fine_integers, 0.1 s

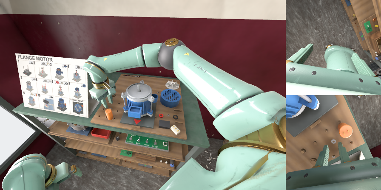R 571 -103 919, 0 0 -100, -42 91 0, 27. L 402 191 749, 0 0 -100, 0 -100 0, 110. Base. Head -34 43. Camera 158 -46 1323, 61 -41 -68, -56 -83 0
57065,-10308,91935,6827,-30617,62,2691,40177,19139,74854,31415,-1,-16,11000,0,0,0,-5929,7421

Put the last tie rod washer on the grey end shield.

57072,-10286,90700,6845,-30615,60,2691,40165,19129,74862,31417,-1,-8,11000,-4,9,-1,-5925,7422
